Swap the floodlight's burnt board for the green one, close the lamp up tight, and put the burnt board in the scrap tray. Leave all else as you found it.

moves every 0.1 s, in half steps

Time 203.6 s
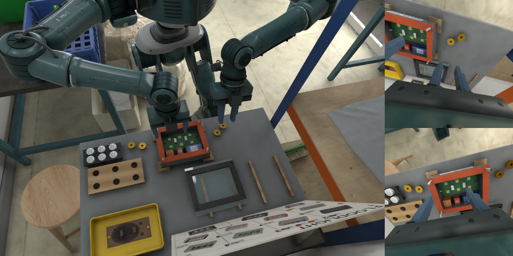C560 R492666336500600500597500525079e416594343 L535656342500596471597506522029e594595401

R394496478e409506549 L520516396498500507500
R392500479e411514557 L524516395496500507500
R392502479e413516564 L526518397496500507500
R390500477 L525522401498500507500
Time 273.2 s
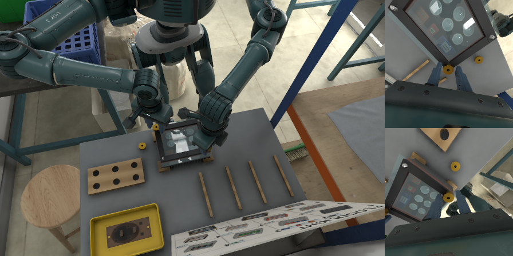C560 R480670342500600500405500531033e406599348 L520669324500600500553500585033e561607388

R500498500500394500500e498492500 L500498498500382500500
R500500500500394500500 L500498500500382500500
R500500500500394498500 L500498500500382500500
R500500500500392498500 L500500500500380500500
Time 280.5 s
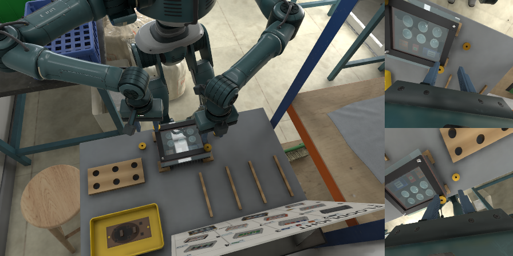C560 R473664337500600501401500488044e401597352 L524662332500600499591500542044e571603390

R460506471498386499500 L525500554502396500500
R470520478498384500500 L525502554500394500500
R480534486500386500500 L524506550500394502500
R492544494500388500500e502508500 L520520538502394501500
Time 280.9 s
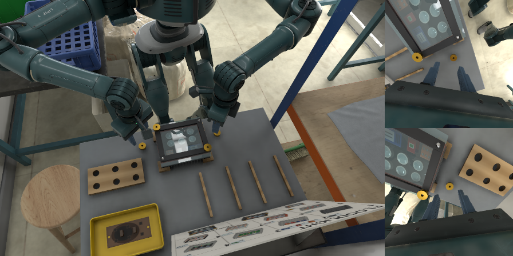C560 R467669333500600501445501416044e396600355 L530663343500600499534501594044e584603394

R498546499498398500500e505504497 L510536526502396501500
R500536498498422500500 L505548513502398500500
R500522500500452500500 L503550503502404500500
R500510500500478500500 L500538500500430500500
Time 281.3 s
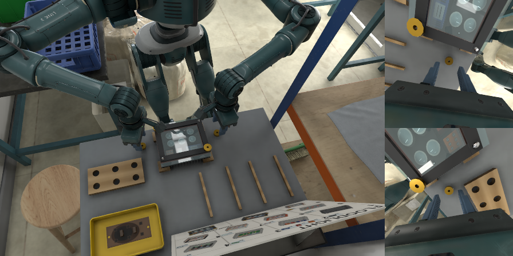C560 R467676332500600500491500400044e397601354 L531672346500600500468500595044e586609396

R500504500500492500500 L498526500500456500500
L500512500500478500500
L500504498
hold
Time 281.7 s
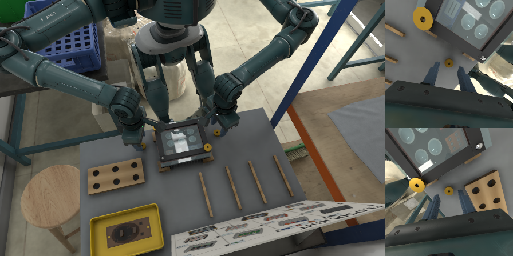C560 R467676332500600500495500400044e398601354 L531676346500600500449500586044e586611396

hold
hold
R500510500 L500508500
R500520500 L500518500
R502530500 L500530500
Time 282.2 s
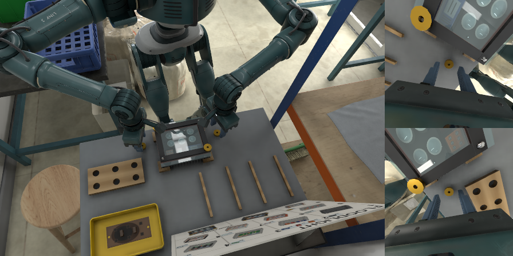C560 R467678332500600500494500400044e398602354 L531678346500600500449500586044e585612396

R502534500500500500496 L500536500500500500496
R500528500 L500528498
R500518500 L500516500
L500508500
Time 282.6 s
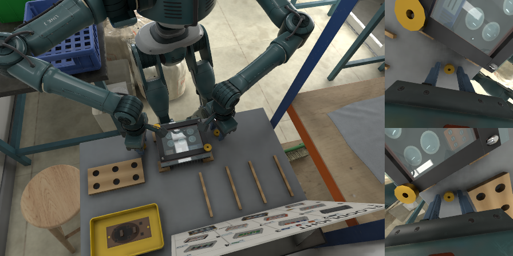C560 R467684332500600501495501400040e399603353 L530683346500600500449500586040e585615396

R500502500
L500500500
hold
R500500500500500500460 L500500500500500500460
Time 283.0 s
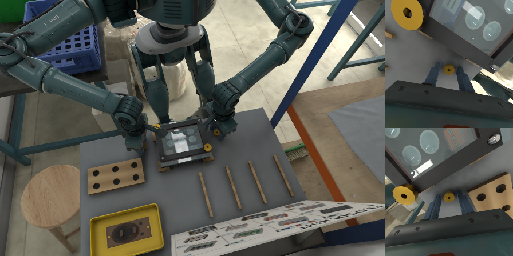C560 R467685332500600500495500400038e399603353 L530684346500600500449500586039e585615396

hold
hold
hold
hold
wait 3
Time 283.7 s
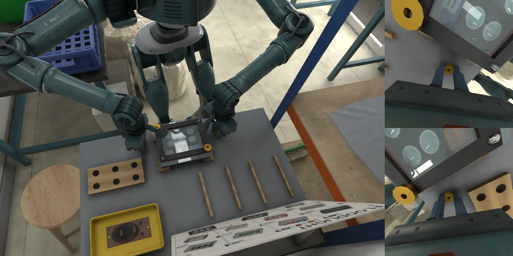C560 R467685332500600500495500400022e399603353 L530684346500600500449500586022e585615396

R500492500500498500500 L500492500500496500500
R500482500500490500500 L500482500500488500500
R500464500500468500500 L500470500500466500500
R500450500500442500500 L500462502500440500500
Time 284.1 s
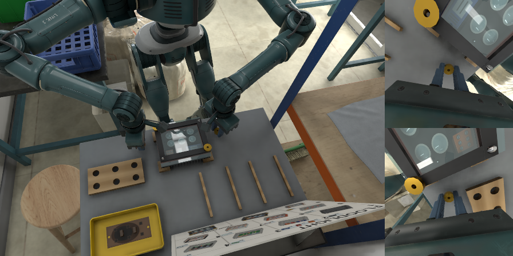C560 R467679332500600500512500401022e398602353 L530679346500600500434500575022e585614396

R500440500500418498500e490478509 L500454500500414500500e504492501
R502436500500402498500e492476508 L500452500500398500500e504474499
R507442494498396500500e502484500 L500456500500392500500
R513452487498394500500e511484493 L500454500500392500500
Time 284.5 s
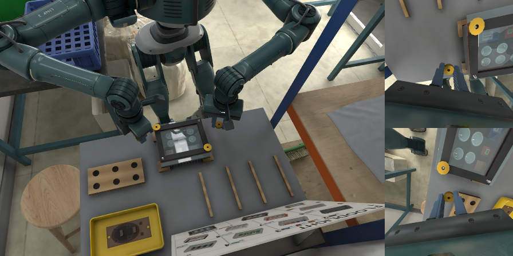C560 R468667332501600500568499427022e397598355 L530670346500600500402500519022e586609396

R529470476500394500500 L496458501500390502500
R541482465500394500500 L489464505502390501500
R546488460500396500500 L477474508502392500500
R547492458498396500500 L465484510500392500500
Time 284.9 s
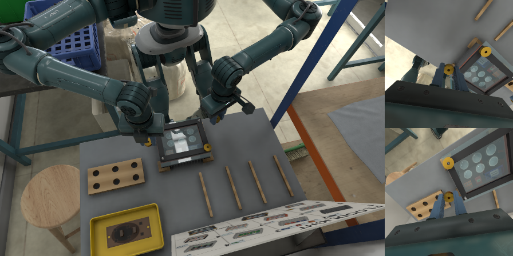C560 R477662324500600501600500508022e405596349 L527662347500600500426500433022e585606395

R547494458498398499500e551490471 L460488512500390500500
R546494460498406499500 L458492512502390500500
R534496471498428500500 L456494513502394500500
R521498483500454500500 L460494514500402502500
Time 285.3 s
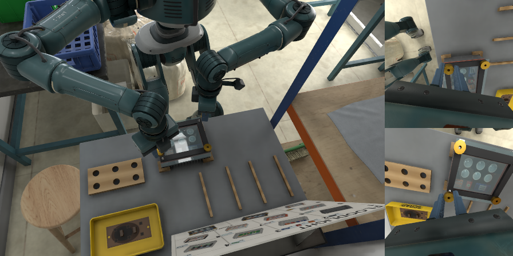C560 R486661316500600500576500565022e415595343 L518660350500600500498500400022e580605393

R508496492500478498500 L471494509500428502500
R503498497 L481496507500452500500
L490498502500476500500
L498500500
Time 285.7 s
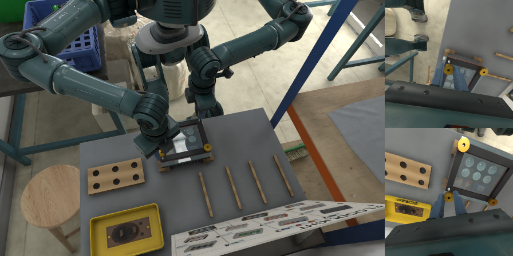C560 R486661315500600500572500569022e416595343 L514660351500600500528500404022e578605392

hold
L500500500500500500500
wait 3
R498508500 L500506500
R498516500 L502516500
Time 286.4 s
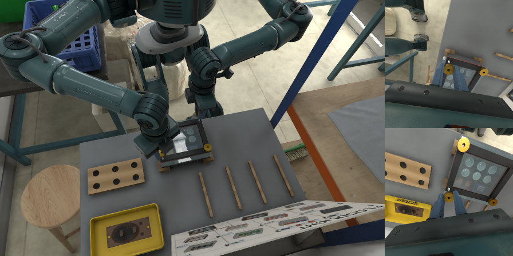C560 R486661316500600500573500569022e416595343 L514660351499600500528500404022e578605392

R498524500 L502526500
R498528500 L502530500
R500526500 L500528500
R500518500 L500520500
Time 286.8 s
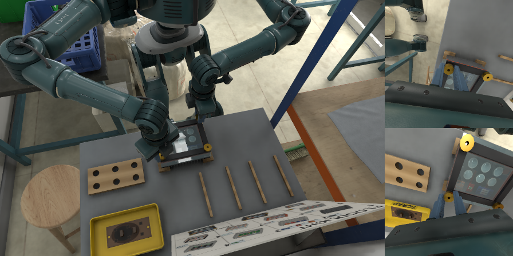C560 R486667316500600500573500569022e417597343 L514666351499600500528500404022e578608392

R500510500 L500512500
R500506500 L500506500
hold
hold
